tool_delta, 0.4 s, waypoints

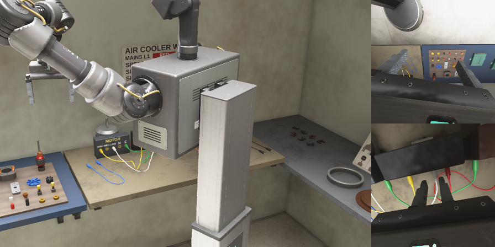R -153 889 1909, -10 98 19, 90 0 44, 26. L -415 463 1267, 0 100 0, -97 0 -22, 110. Base. Camera 969, 1 39 92, 100 -2 0

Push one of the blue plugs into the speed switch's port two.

R479366494503500483499 L500500500 B500500500
